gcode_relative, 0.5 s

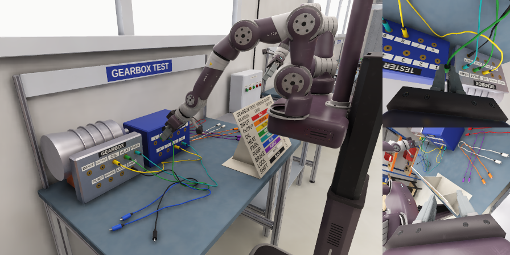R 346 -346 1214, 11 72 -68, 64 -58 -51, 50. L 502 315 1037, 63 13 -77, -20 98 0, 13. Base. Camera -156 966 1431, 58 -73 -36, -78 -62 0

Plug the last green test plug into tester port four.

T2 G91 G1 X14.4 Y-114.6 Z2.5 A0.3 B0.3 C-7.0 S0.0
